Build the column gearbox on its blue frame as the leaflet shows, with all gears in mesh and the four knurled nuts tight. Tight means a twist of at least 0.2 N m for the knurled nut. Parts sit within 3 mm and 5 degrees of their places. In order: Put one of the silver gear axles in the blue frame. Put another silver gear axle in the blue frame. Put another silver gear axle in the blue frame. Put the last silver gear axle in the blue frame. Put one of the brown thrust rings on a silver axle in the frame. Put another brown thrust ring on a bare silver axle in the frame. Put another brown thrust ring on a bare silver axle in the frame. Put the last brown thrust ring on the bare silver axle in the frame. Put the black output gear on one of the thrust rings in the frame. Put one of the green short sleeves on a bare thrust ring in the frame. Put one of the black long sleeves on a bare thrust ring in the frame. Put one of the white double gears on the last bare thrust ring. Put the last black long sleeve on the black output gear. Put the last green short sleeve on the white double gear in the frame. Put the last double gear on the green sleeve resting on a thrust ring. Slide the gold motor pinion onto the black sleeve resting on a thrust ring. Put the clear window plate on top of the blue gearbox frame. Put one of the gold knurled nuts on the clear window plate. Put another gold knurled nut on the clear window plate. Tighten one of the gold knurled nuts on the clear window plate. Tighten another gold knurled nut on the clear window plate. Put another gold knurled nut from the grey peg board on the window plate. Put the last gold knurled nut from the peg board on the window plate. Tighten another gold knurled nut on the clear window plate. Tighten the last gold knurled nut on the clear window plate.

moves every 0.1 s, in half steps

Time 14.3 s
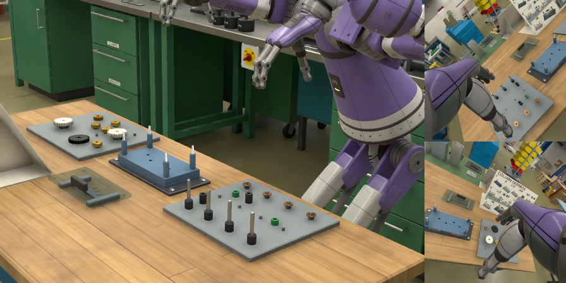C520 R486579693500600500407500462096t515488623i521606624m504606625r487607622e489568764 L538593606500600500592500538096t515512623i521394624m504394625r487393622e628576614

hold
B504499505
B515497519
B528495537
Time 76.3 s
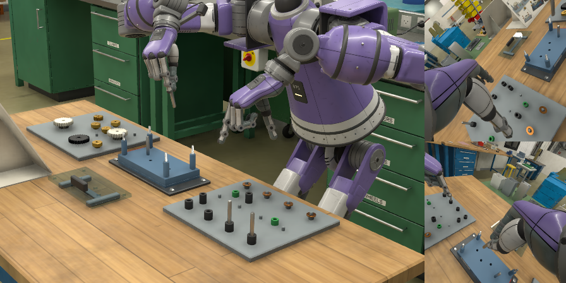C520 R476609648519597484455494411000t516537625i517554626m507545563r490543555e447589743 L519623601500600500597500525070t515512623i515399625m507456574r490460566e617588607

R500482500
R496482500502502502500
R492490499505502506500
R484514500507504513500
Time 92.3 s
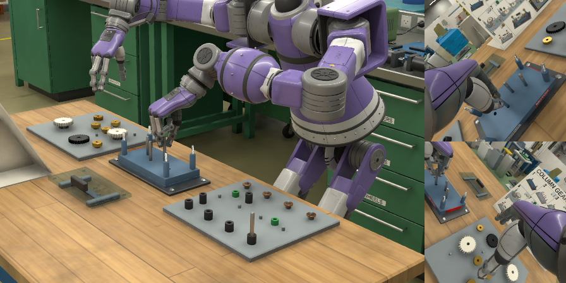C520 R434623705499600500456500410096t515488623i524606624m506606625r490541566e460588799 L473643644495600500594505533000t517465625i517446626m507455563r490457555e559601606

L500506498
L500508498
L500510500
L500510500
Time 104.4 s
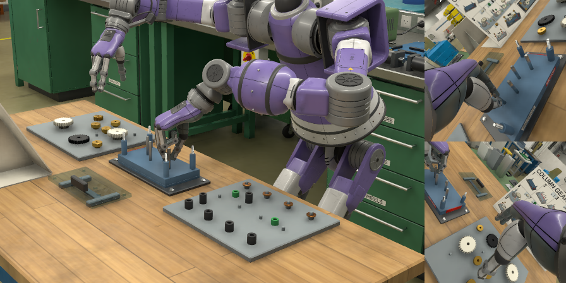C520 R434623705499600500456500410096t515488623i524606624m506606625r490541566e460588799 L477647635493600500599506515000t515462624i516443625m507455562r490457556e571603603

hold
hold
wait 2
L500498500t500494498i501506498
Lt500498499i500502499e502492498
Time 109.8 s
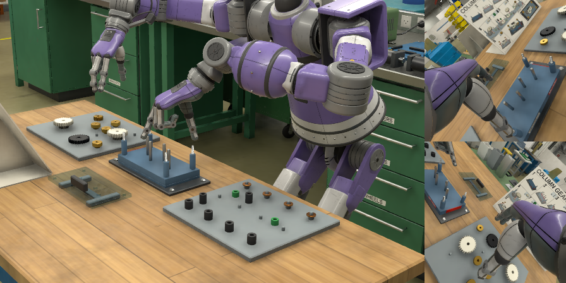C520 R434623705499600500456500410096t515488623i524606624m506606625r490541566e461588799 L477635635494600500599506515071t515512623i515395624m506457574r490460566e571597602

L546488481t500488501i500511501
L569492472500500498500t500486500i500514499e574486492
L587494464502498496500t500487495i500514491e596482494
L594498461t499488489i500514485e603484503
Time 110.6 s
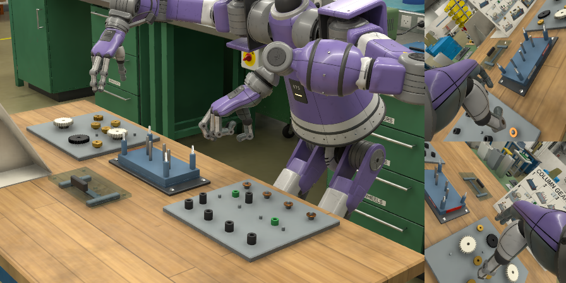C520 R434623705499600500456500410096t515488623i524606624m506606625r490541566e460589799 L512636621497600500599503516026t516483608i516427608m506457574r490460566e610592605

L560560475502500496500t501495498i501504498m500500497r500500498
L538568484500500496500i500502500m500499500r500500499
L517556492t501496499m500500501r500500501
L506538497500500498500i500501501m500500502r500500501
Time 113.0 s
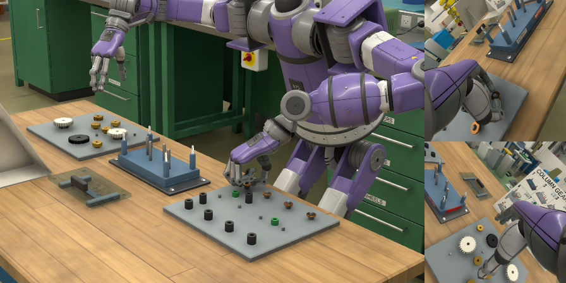C520 R434623705499600500456500410096t515488623i524606624m506606625r490541566e460588799 L521660617500600500599500516008t518471606i518439608m506456574r490460566e617596608

Lt500499500i500501499
Lt500498499i500502498m500500499r500500499
L502502500500500498500t500497498i500504497m500500497r500500497
hold
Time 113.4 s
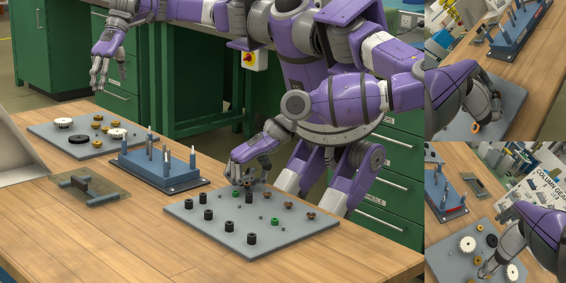C520 R434623705499600500456500410096t515488623i524606624m506606625r490541566e460588799 L521660617500600500599500516007t518469606i518440607m506456573r490460565e617596608

Lt500497499i501505499m500500497r500500497
Lt500496498i501505498m500500497r500500497
Lm500500497
Lm500500497r500500497
hold
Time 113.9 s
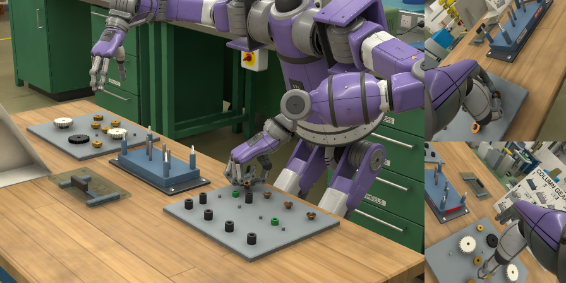C520 R434623705499600500456500410096t515488623i524606624m506606625r490541566e460588799 L521660617500600500599500516006t518469607i518439608m506456568r490460560e617596608

Lm500500497r500499497
hold
L500496500
L500488500m500499497r500499498
L500472500
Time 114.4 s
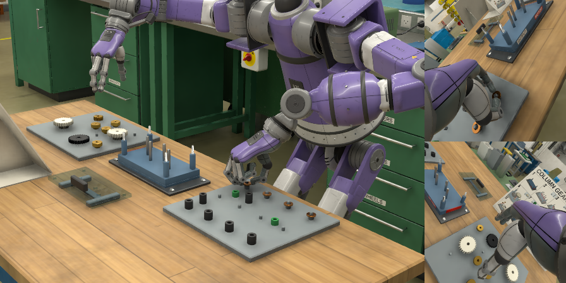C520 R434623705499600500456500410096t515488623i524606624m506606625r490541566e460589799 L521659617500600500599499516006t518469607i518439608m506456565r490459557e618595608

L500456502
L494440505500502500500
L487430507500504500500
L472428517500508500500
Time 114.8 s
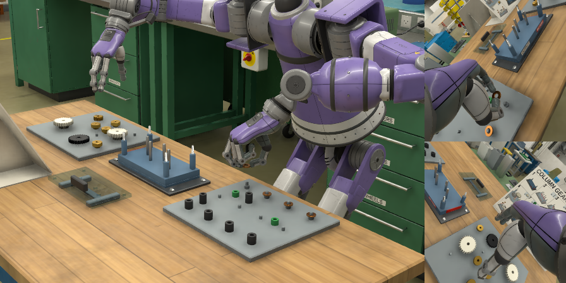C520 R434623705499600500456500410096t515488623i524606624m506606625r490541566e460588799 L520647618500600500599500515006t518468607i518439608m506455563r490458556e618593608

L457432531500510500500e449490479
L440446541500514500500
L425462550500518500500
L418480555500522500500
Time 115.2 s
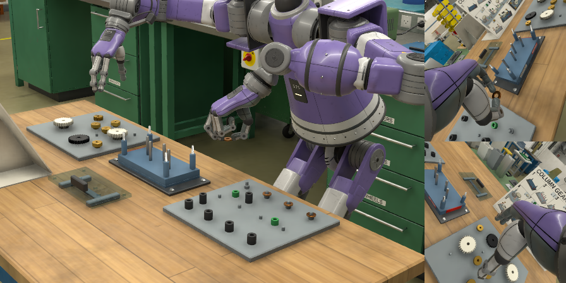C520 R434623705499600500456500410096t515488623i524606624m506606625r490541566e460588799 L508635626500600500600500505006t518468607i518439608m506455563r490458556e603592603

L414490558500524500500
L414496558500524500500
L412498560500526500500e393504500
L414500558500526502500e398500509
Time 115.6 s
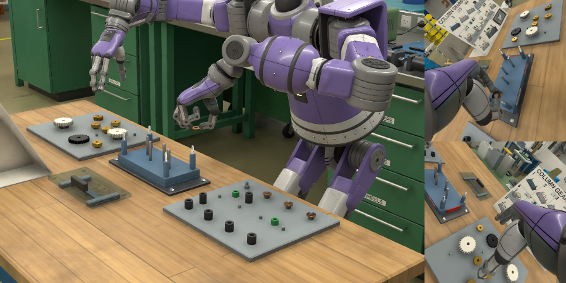C520 R434623705499600500456500410096t515488623i524606624m506606625r490541566e460588799 L490634639501600500599499486006t518468607i518439608m506455563r490458556e579594601

L412500560500524502500e395504518
L416506558500520502500e404506523
L418510555500518502500
L427514548500516502500
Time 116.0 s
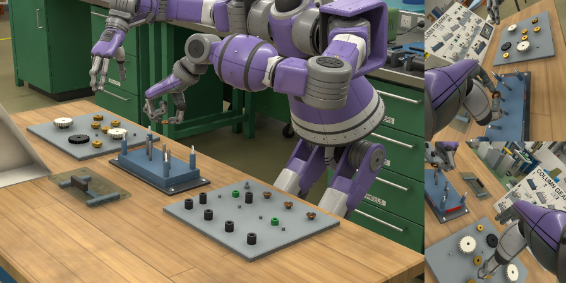C520 R434623705499600500456500410096t515488623i524606624m506606625r490541566e460588799 L471635651501600500595499470006t518468607i518439608m506455563r490458556e557595606

L444520538500512502500
L464524524
L481522512500502502500
L492514505
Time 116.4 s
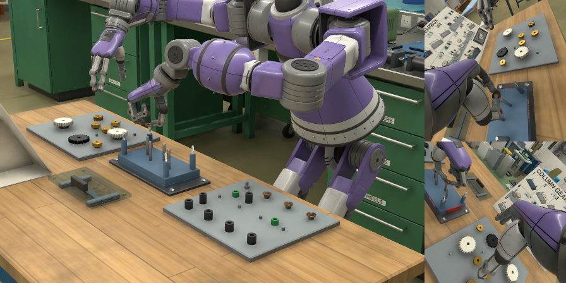C520 R434623705499600500456500410096t515488623i524606624m506606625r490541566e460588799 L462639657500600500594500465006t518468607i518439608m506455563r490458556e548598611

hold
hold
hold
hold
L500504498
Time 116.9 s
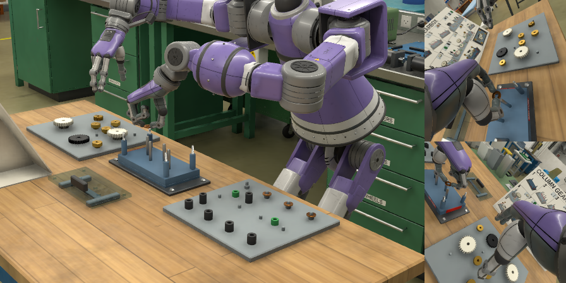C520 R434623705499600500456500410096t515488623i524606624m506606625r490541566e461588799 L462640657500600500594500465006t518468607i518439608m506455563r490458556e548598611

L500508498
L502514496
L502520496
L500524498
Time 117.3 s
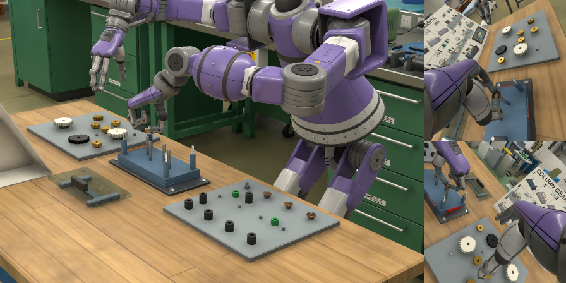C520 R434623705499600500456500410096t515488623i524606624m506606625r490541566e460588799 L462643657500600500594500465006t518468607i518439608m506455563r490458556e549600611

L500526500
L500526500
L500526500
L500524500
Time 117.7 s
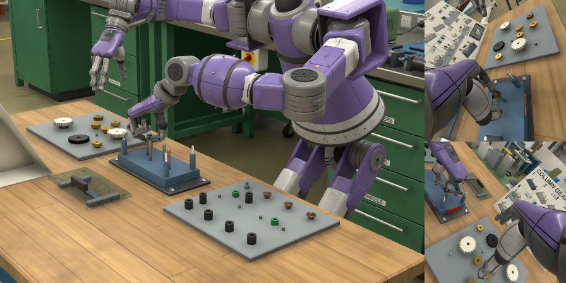C520 R434623705499600500456500410096t515488623i524606624m506606625r490541566e460588799 L462649657500600500594500465006t518468607i518439608m506455563r490458556e549603611

L500524500
L500526500e500506502
L500524500
L500522500
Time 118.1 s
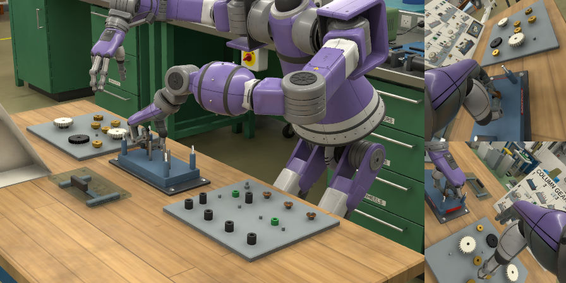C520 R434623705499600500456500410096t515488623i524606624m506606625r490541566e461588799 L462654657500600500594500465006t518468607i518439608m506455563r490458556e550605611

L500522500
L500518500
L500510500
hold
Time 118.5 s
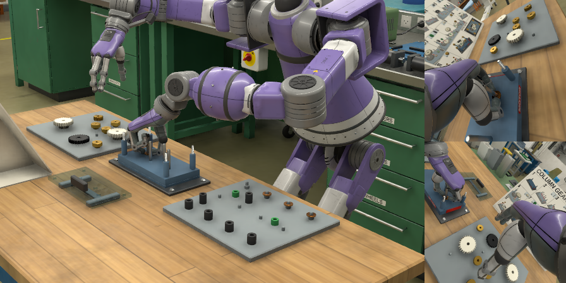C520 R434623705499600500456500410096t515488623i524606624m506606625r490541566e461588799 L462657657500600500594500465006t518468606i518439608m506455563r490458556e550607612

hold
hold
Lt500498498i500503499r500499500
Lt500499500i500501500r500499500
L500498500t500501500i500499500r500501500
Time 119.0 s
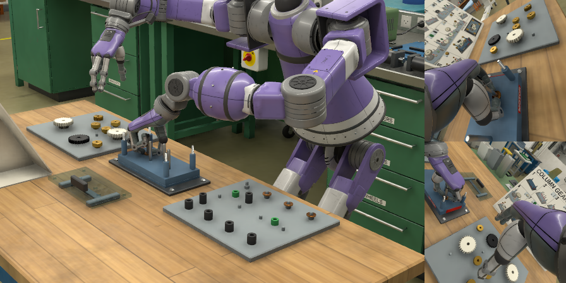C520 R434623705499600500456500410096t515488623i524606624m506606625r490541566e461588799 L462657657500600500594500465006t518468606i518439608m506455563r490457556e550607612

Lt500502500i500498499r500501500
L500498500t500503500
Lt500504500i500495500m500500502r500500501
Lt499504500i499494500m500501506r500501505
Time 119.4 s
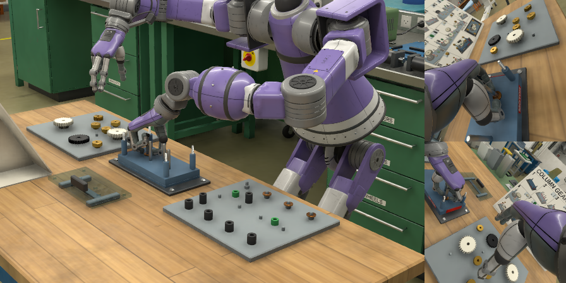C520 R434623705499600500456500410096t515488623i524606624m506606625r490541566e461588799 L462657657500600500594500465012t518472606i518435608m506455564r490458557e550607612

Lr500501506
Lm500500506r500501506
Lm500500506r500501505
hold
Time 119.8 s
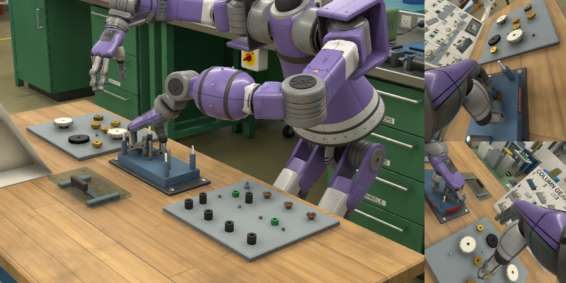C520 R434623705499600500456500410096t515488623i524606624m506606625r490541566e461588799 L462657657500600500594500465015t517474606i517432608m506456571r490460563e550607612

Lr500500503
L500492500
L500480500m500500501
L500456500
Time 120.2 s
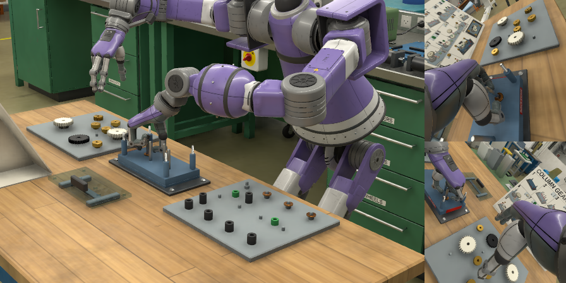C520 R434623705499600500456500410096t515488623i524606624m506606625r490541566e461588799 L462654657500600500594500465015t517474606i517432608m506456574r490460566e550606612

L500434500
L500424500
L502428500t500501500
L508444495t500502500i500498500e499464494
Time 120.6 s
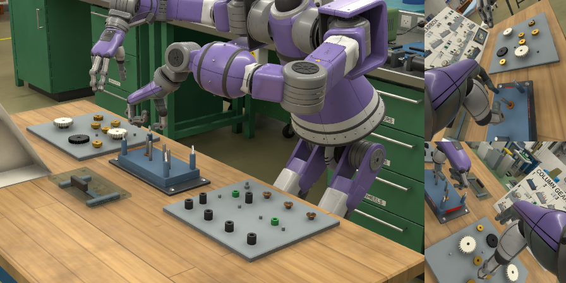C520 R434623705499600500456500410096t515488623i524606624m506606625r490541566e461588799 L462640657500600500594500465016t517474606i517432608m506456574r490460566e549599611

L515462488
L533478474500498498500
L558486457500496500500
L576490443500494500500
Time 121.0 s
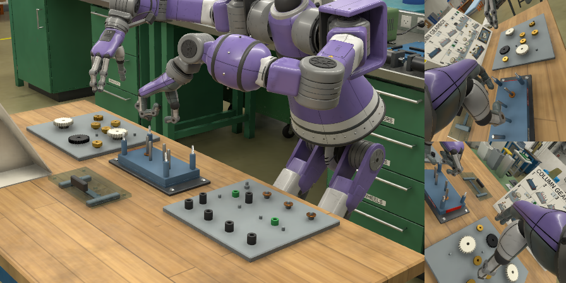C520 R434623705499600500456500410096t515488623i524606624m506606625r490541566e461588799 L471634650499600500594501467018t517476606i517430608m506456574r490460566e557595606

L584494438500492500500
L585498434500490498500e602494477
L587500434500488498500e611490482
L587500434500486498500e608492492
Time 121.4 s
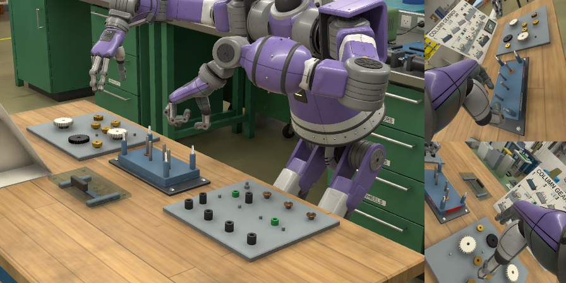C520 R434623705499600500456500410096t515488623i524606624m506606625r490541566e461588799 L490633636499600499597500475018t517476606i517430608m506456574r490460566e578594601

L589500434502484498500e613490500
L587500434502484498500
L587502434500484498500
L587504434500484500500
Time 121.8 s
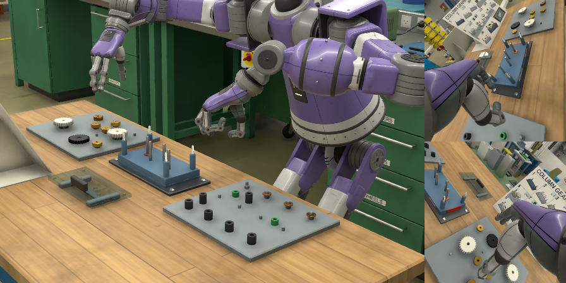C520 R434623705499600500456500410096t515488623i524606624m506606625r490541566e461588799 L506633623500600500599500485018t517476606i517430608m506456574r490460566e602592603

L589508434500486500500
L586520436500488498500
L580534439500488498500
L567552448500490500500
